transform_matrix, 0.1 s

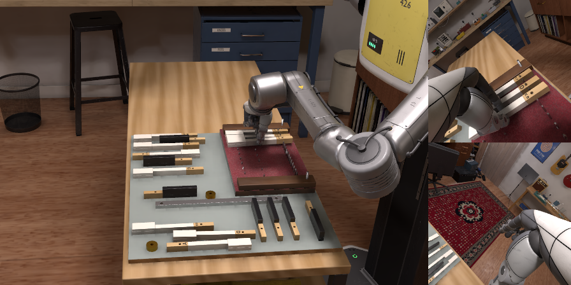R 595 -318 502, 0 0 -100, 100 0 0, 104, tips 9 -10 133, 25 112 135, 7 113 135, -11 113 131. L 416 -108 53, -2 -3 -100, 25 97 -4, 1, tips 16 -38 134, 18 -61 135, 7 -49 68, -11 -47 60. Camera 1038 1061 810, -33 -79 -51, -93 37 3
right matrix: -0.001 1.000 -0.002 0.595 1.000 0.001 0.002 -0.318 0.002 -0.002 -1.000 0.502; gripper: 0.104; thumb: 0.009 -0.010 0.133; index: 0.025 0.112 0.135; middle: 0.007 0.113 0.135; ring: -0.011 0.113 0.131
left matrix: -0.968 0.250 -0.018 0.416 0.250 0.968 -0.033 -0.108 0.010 -0.036 -0.999 0.053; gripper: 0.001; thumb: 0.016 -0.038 0.134; index: 0.018 -0.061 0.135; middle: 0.007 -0.049 0.068; ring: -0.011 -0.047 0.060

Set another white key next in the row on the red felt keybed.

right matrix: -0.001 1.000 -0.001 0.595 1.000 0.001 0.001 -0.318 0.001 -0.001 -1.000 0.502
left matrix: -0.968 0.250 -0.018 0.416 0.250 0.968 -0.033 -0.108 0.009 -0.036 -0.999 0.053; gripper: 0.002; thumb: 0.016 -0.037 0.134; index: 0.017 -0.062 0.135; middle: 0.007 -0.048 0.068; ring: -0.011 -0.046 0.061
